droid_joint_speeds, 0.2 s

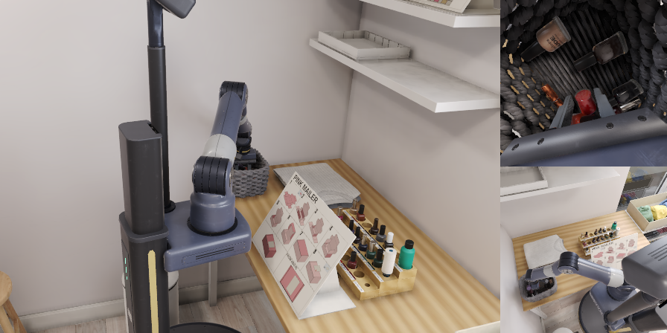R joints -55 69 58 -3 49 -14, 408 482 34, 6 3 -100, -94 33 -5, 41. Torso joints 534. Base. Camera -482 -1271 1034, 42 80 -44, 89 -45 4

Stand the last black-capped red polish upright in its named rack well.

[0.00, 0.00, -0.01, 0.00, 0.01, 0.00, 0.68, 0.000, 0.000, 0.000, 0.00]
